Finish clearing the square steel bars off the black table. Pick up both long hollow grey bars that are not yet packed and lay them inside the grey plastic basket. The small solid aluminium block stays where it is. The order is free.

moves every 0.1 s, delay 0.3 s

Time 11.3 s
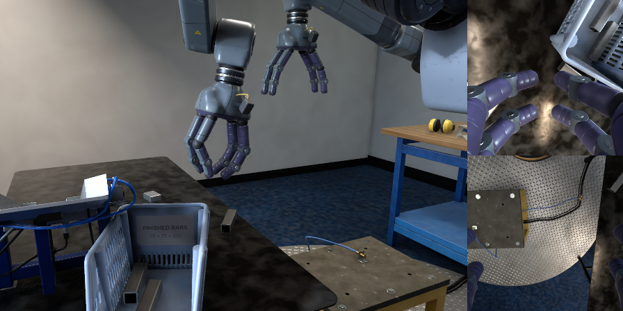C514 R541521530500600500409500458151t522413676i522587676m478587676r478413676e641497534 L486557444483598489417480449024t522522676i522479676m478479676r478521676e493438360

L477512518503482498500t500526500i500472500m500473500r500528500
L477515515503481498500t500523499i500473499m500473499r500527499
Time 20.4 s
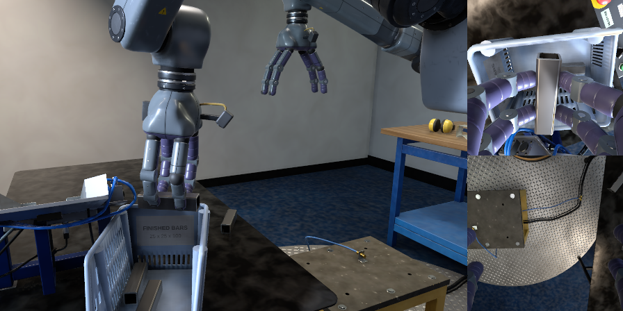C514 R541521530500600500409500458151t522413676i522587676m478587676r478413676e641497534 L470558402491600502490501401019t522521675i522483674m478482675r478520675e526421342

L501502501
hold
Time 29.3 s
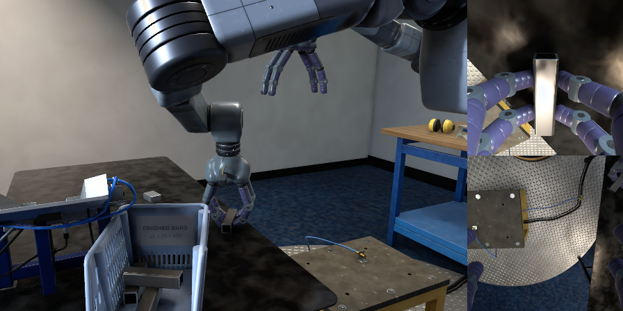C514 R541521530500600500409500458151t522413676i522587676m478587676r478413676e641497534 L495601481502600509401500516019t522519675i522481675m478481674r478519675e480498377

Le507514495
Le508515494
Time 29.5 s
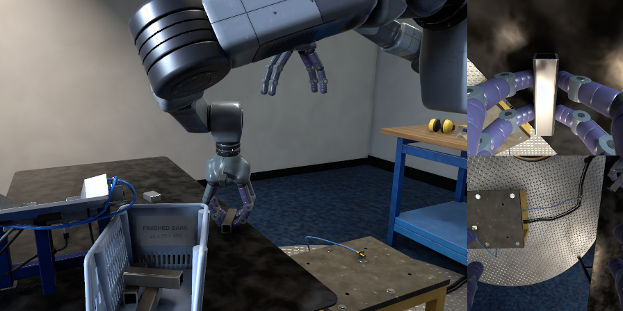C514 R541521530500600500409500458151t522413676i522587676m478587676r478413676e641497534 L495601481502600509401500516019t522519675i522481675m478481674r478519675e481500375

Le509516494
Le511518494
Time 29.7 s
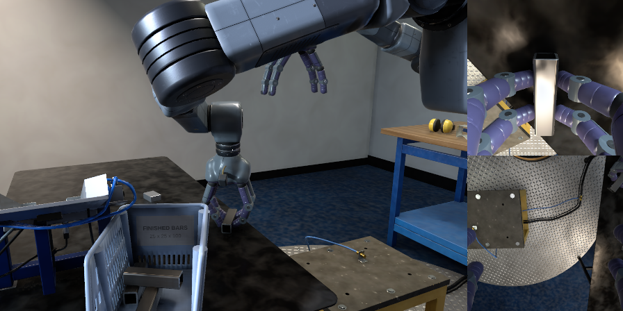C514 R541521530500600500409500458151t522413676i522587676m478587676r478413676e641497534 L494601481502600509401500516019t522519675i522481675m478481674r478519675e483503374

Le512520495
Lt500479490i500531485m500529487r500470486e513520495
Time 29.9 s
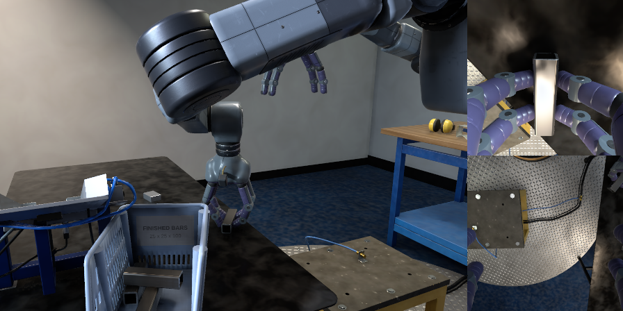C514 R541521530500600500409500458151t522413676i522587676m478587676r478413676e641497534 L495601481502600509401500516019t522519675i522481675m478481674r478519675e484506373

L501494500e507510496
L501483500e499497497
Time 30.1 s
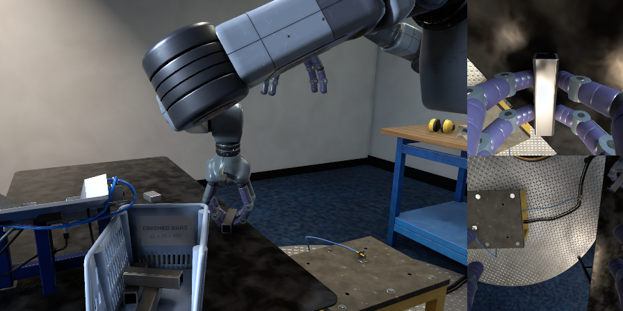C514 R541521530500600500409500458151t522413676i522587676m478587676r478413676e641497534 L495601481502600509401500516019t522519675i522481675m478481674r478519675e487510372

L500473500500497500500e495488497
L500469498500492500500e494485496
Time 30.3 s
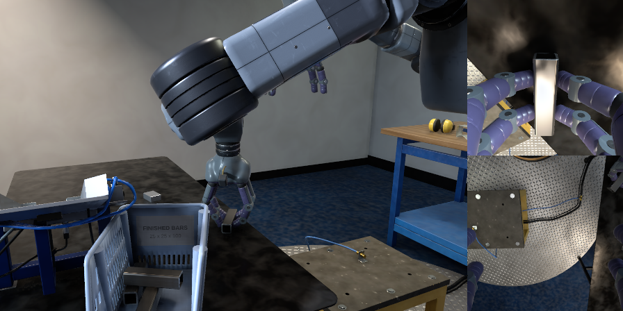C514 R541521530500600500409500458151t522413676i522587676m478587676r478413676e641497534 L494601481502600509401500516019t522519675i522481675m478481674r478519675e489514371

L499466493500487500500t500478490i500532485m500530486r500469485e494480493
L497463488499484500500e498484488
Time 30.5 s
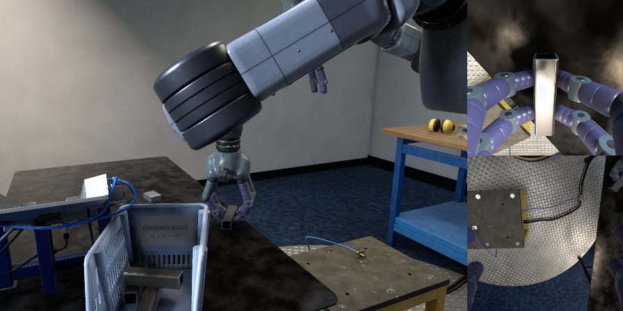C514 R541521530500600500409500458151t522413676i522587676m478587676r478413676e641497534 L495597481501600509401500516019t522519675i522481675m478481674r478519675e489514370

L495462483500482500500e507493482
L494465478500482500500e515504477
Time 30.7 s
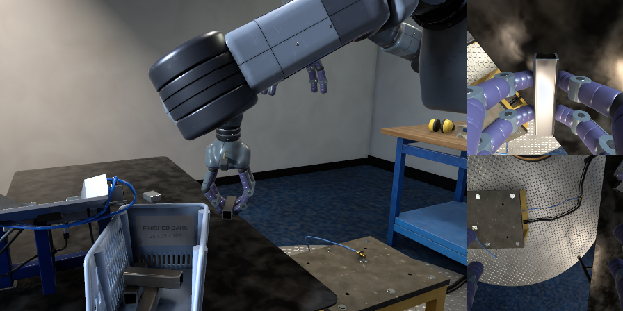C514 R541521531500600500409500458151t522413676i522587676m478587676r478413676e641497534 L494590480501600510401500510019t522519675i522481675m478481674r478519675e488510369

L493468473499482499500
L492471470499481499500e521509476
